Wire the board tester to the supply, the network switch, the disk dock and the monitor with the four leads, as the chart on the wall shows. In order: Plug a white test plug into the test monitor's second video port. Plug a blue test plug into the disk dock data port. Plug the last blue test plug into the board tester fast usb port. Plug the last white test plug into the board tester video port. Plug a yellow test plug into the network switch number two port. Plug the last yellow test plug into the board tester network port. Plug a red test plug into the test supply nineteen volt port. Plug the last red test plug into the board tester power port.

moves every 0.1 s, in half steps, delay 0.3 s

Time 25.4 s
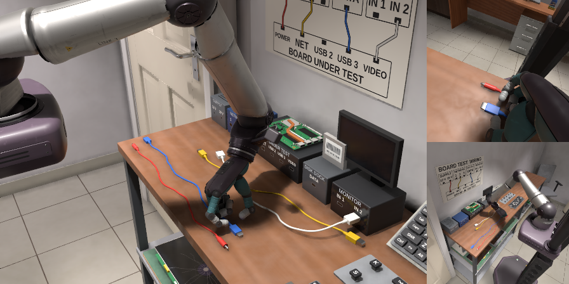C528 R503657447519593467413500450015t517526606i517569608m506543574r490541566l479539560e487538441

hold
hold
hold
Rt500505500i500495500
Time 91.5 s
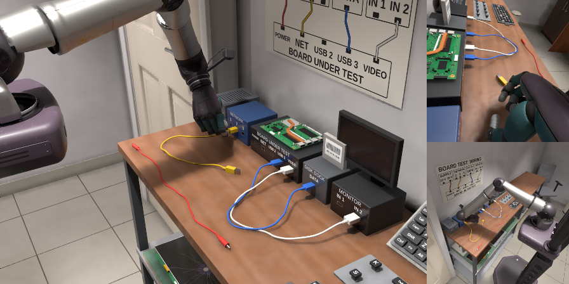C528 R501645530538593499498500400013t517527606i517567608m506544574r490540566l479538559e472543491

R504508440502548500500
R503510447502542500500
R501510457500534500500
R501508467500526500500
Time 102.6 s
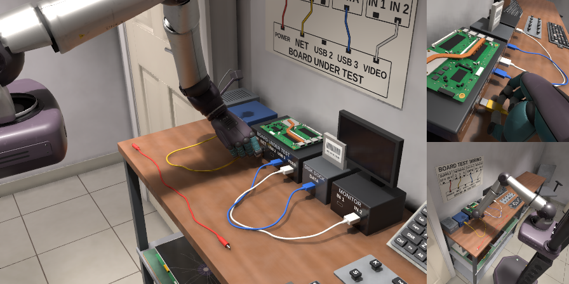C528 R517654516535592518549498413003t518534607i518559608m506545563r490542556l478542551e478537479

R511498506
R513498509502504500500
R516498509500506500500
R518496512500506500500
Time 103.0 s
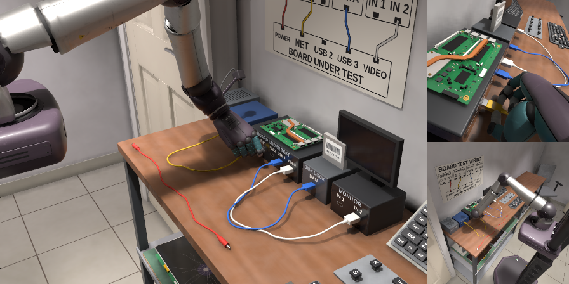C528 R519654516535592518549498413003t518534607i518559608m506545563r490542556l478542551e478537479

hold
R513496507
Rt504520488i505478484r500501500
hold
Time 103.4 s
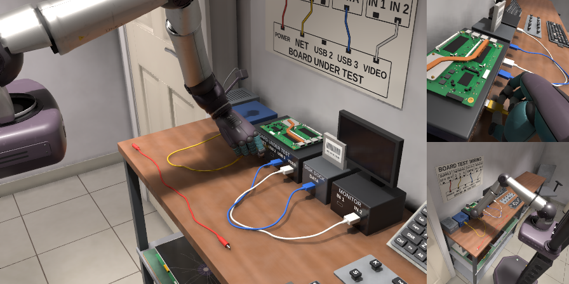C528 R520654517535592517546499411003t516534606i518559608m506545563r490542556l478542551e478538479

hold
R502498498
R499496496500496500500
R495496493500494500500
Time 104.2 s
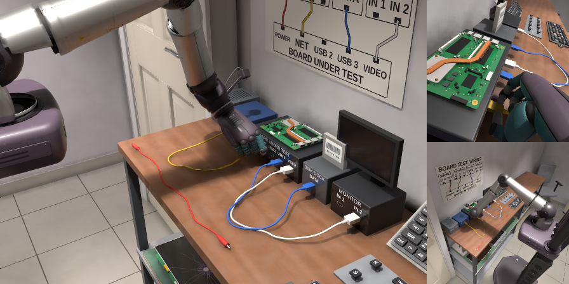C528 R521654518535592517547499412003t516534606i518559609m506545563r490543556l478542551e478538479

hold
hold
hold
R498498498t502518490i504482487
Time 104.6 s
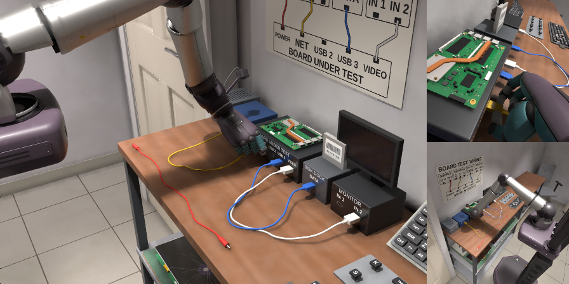C528 R521654517535592518548499412003t517534606i519558608m506545563r490543556l478542551e478538479

R498496498t501508496i502492495
R493484496500498500500t500499500i500501500
R482472496500496500500t500497500i500503500
R461460500500490500500t500495500i499505500
R439458508500482502500t500493501i499507499m500499504r500498504l500498503
R417466518500472502500t500497500m500499506l500499503
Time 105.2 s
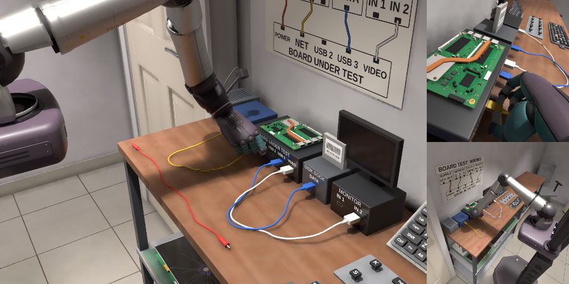C528 R520653517534592517548499412003t518533607i519559609m506545563r490543556l478542551e478537479

R399476526499464504500i499502500m500500506r500498507l501498506
R391484525497458504500m500500506l500500504
R392490521497454504500i500499500m500500505l500500503
R397494516497452504500m500499504r500500502l500500502e481476514
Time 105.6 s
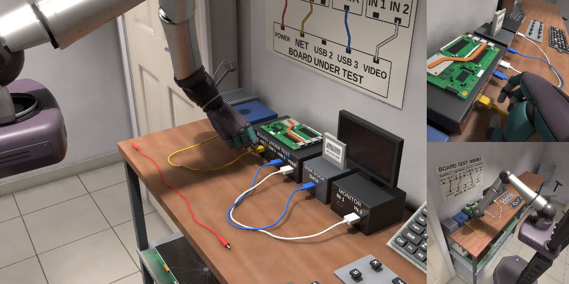C528 R513648518533592520555499416013t517527607i518566608m506544566r490541559l478541553e476530478

R399500514497452505500r500500502e485484513
R401500514495450505500m500500501r500500502
R403498517495450505500m500500501l500500501
R405496517495450503500
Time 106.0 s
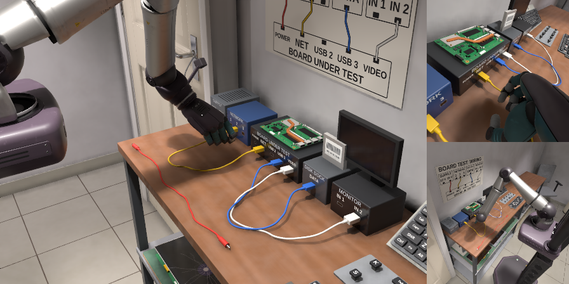C528 R497646522526593525572499431012t518528606i518566608m506544573r490541564l478540557e473525481

R409496516495450503500
R409498514495450503500l501499501
R412500512495450503500
R414500513495450503500
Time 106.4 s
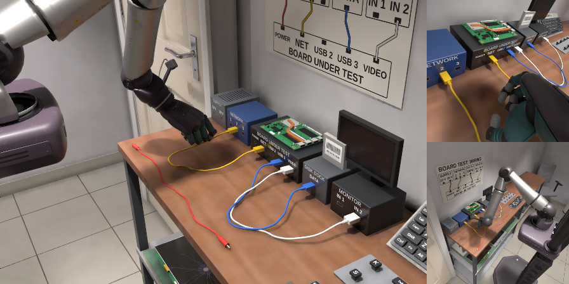C528 R482646525516594528588499452011t518528606i518566608m506543574r490541565l478540559e470523484

R418500514496448501500
R419500516496448501500
R421500515494448501500
R423502515494450501500
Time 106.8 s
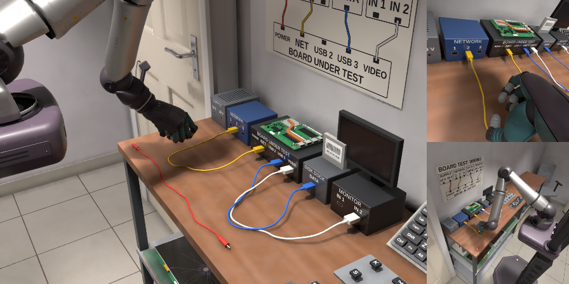C528 R468646528508595529597499476011t518528606i518566608m506543574r490541566l479539560e467521487

R423504515494450501500
R428506514496450499500e490508518
R432506513496448499500
R434506511496448499500
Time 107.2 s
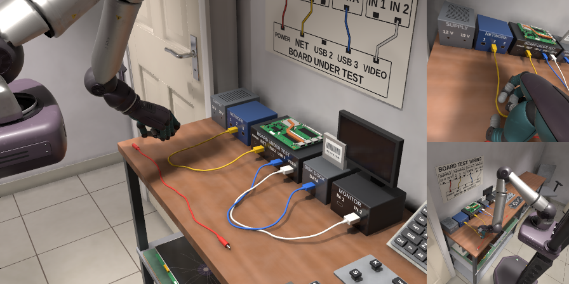C528 R456646531500596527600499504011t518528606i518566608m506543574r490541566l479539560e464521491

R438504512494450499500
R443504511496454499500
R451502510496460499500
R462502508498468500500
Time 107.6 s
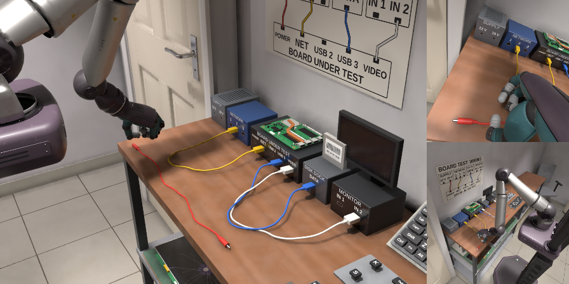C528 R445647533493597523595499530011t518528606i518566608m506543574r490541566l479539560e462521494

R471502504498478500500
R483502503498486500500
hold
hold
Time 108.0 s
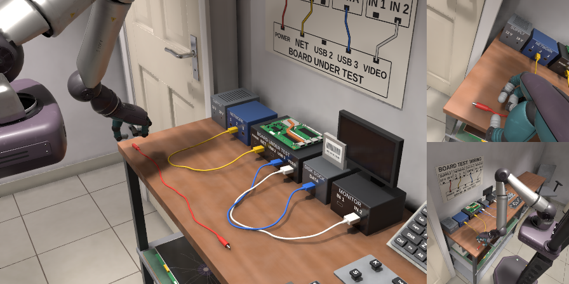C528 R437648535489598519586500550011t518528606i518566608m506543574r490541566l479539560e459521496

R498498498
hold
hold
R507512506
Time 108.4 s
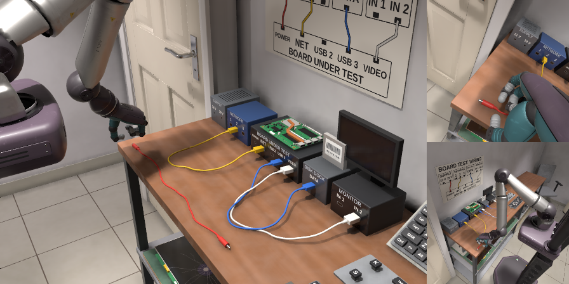C528 R435649536488598517583500556011t518528606i518566608m506543574r490541566l479539560e459521497

R514528513502498498500
R520542521
R520548521502496500500
R514544513
R509538506
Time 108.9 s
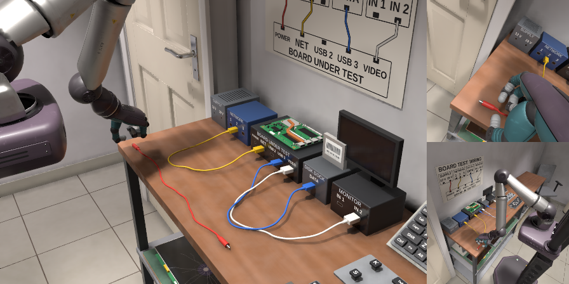C528 R436651537488598517583500556011t518528606i518566608m506543574r490541566l479539560e459522497

R502530502
R500524500
R498518500
R498512498
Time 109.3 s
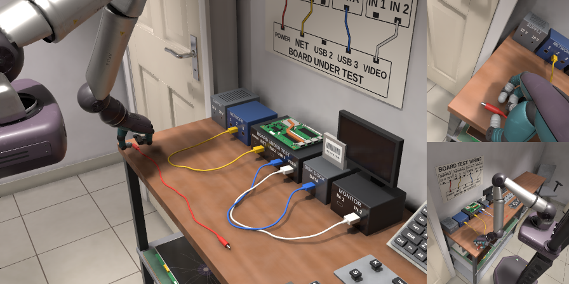C528 R438658539488598517582500557011t518528606i518566608m506543574r490541566l479539560e461529499

hold
R498502498
hold
hold
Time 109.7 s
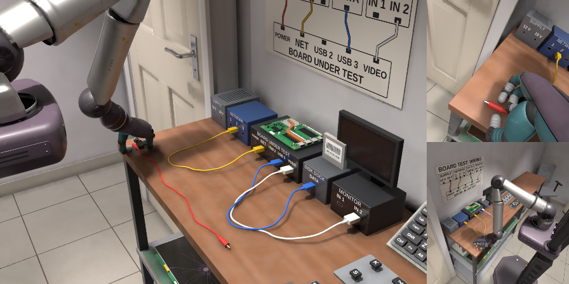C528 R438661539488598517582500557011t518528606i518566608m506543574r490541566l479539560e462533500

Rt500505500i500495500
hold
Ri501495500
Ri501495500
Ri501495500
Rt500498500i500495500
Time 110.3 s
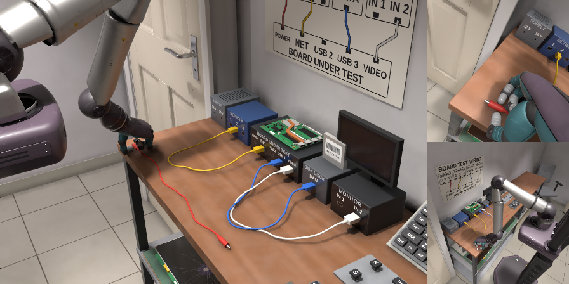C528 R438661539488598517582500557006t518532606i518562608m506543574r490541566l479539560e462533500

Rt500496500i500495500
Rt500502499i500497498
Rt501512495i502491494m500500498r500500498l500500498
R498498498t502521490i503485489m500500497r500500497
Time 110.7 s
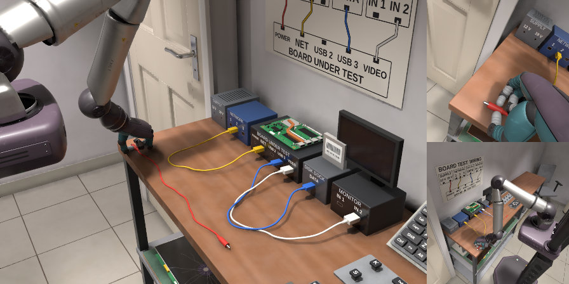C528 R438661540488598517582500557003t518532606i519556608m507543574r490541566l479539560e461533500

R500498498t503521489i504483488m500500497l501500497
Rt502517491i503484489m500500497r500500497
Rt501513494i502487492m500500497r500500497l501501497
Rt501508496i502491495m500500497
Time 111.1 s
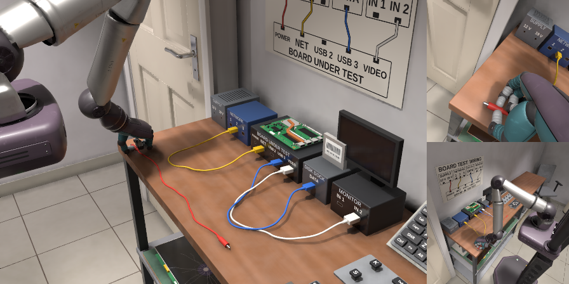C528 R438661539488598517582500557000t518535605i519555607m507543572r490541563l479539558e462533500

Rm500500497r500500497l500500498
Rm500500497l500500498
Rm500500497r500501497l500500498
hold
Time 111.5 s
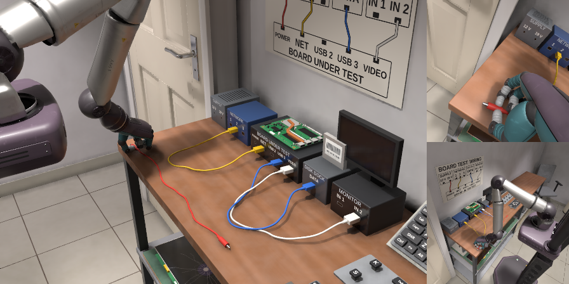C528 R438661539488598517582500557000t518535606i522555607m507543568r490540560l479540555e462533500

Rm500501497l500501498
Rr499501498
R498498498
R500484498500504500500
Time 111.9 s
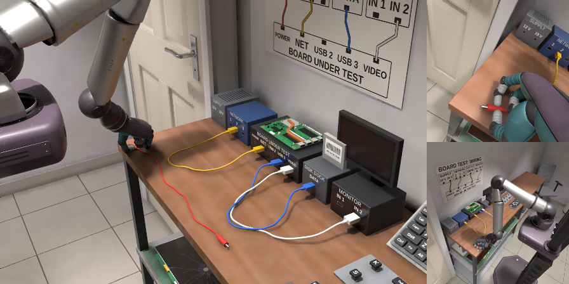C528 R438661539488598517582500557000t517535606i524554607m507543565r491541558l479540553e462533500

R504466501500508500500t503509496i497491495m500501499r500501499l500501500
R509450504500516498500
R515442507500526500500
R520438510500536500500
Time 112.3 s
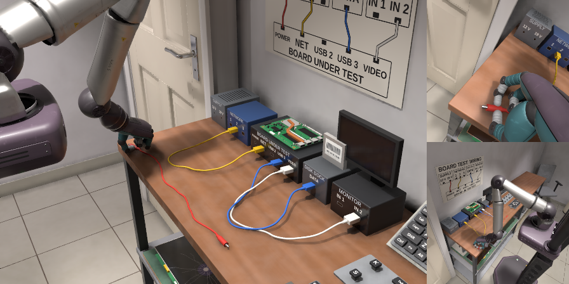C528 R438660540488598517583500556000t517535606i524554607m507544563r490542556l479541551e461533500

R526436513500546500500
R530440514500552500500
R532446515500554500500
R532458515500554500500t503509495
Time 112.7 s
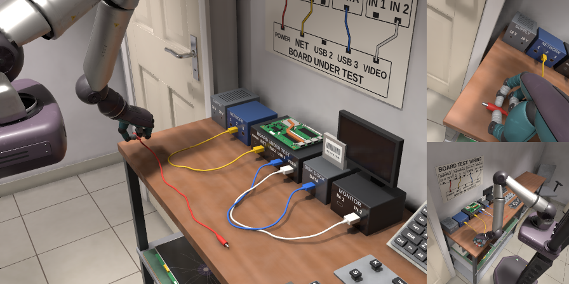C528 R441652541491598519589500545000t518535606i521554608m507545562r490543556l478542551e459525499

R534470513500554500500e489490502
R536478515500556500500e495502505
R538484516500556500500
R540490516500556500500
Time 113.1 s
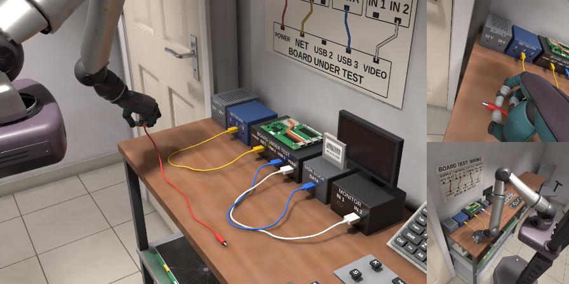C528 R446644544496598521598500518000t519535606i521554608m507545562r490543556l478542551e455518498

R540492516500556500500
R541494517500554500500
R542496515500554500500
R542500515498554500500
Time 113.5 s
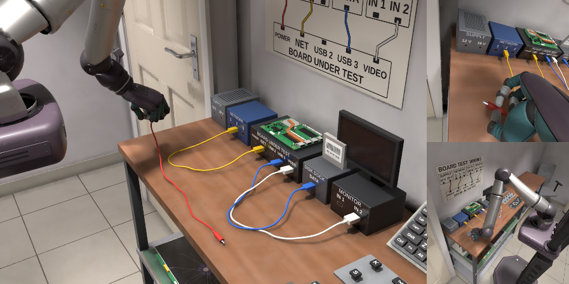C528 R452642546502598521599500489000t520535606i521554608m507545562r490543556l478542551e455518499

R542504515500556500500
R542508515500556500500
R544512515500556500500
R546514516500554500500
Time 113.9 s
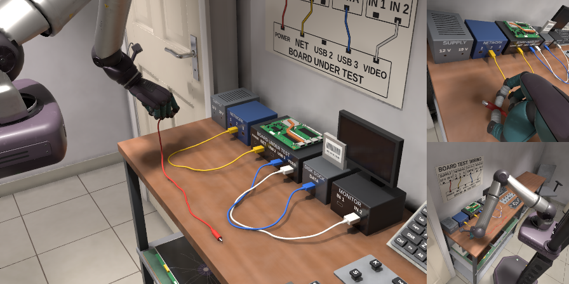C528 R459641549508598520592500461000t520535606i521554608m507545562r490543556l478542551e455521501

R547520518500554500500
R550532523500554500500
R554542527500554500500
R558548528500548500500
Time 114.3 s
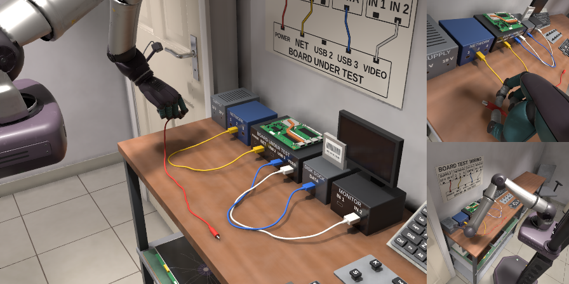C528 R466643552513598516577500436000t520535606i521554608m507545562r490543556l478542551e456528503

R559548529500540500500t502511494i500489493
R558538526500528500500t502514492i501487491
R552528523t502516491i501486490
R541514519502508498500t502518490i503484489
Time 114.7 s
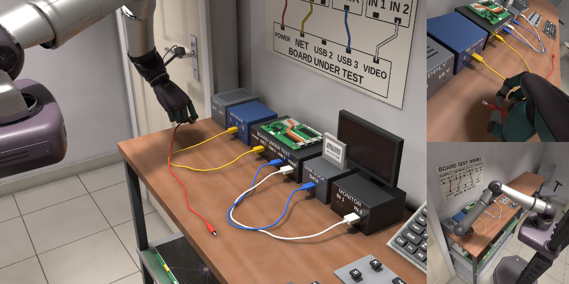C528 R474650556517598512557500418000t520535606i521554608m507545562r490543556l478542551e457539507

R530506512502504498500t502514493i503488492r500501500l500500499
R519500508t501509496i502491495r500501499
Rt501508496i502492495
R504498501
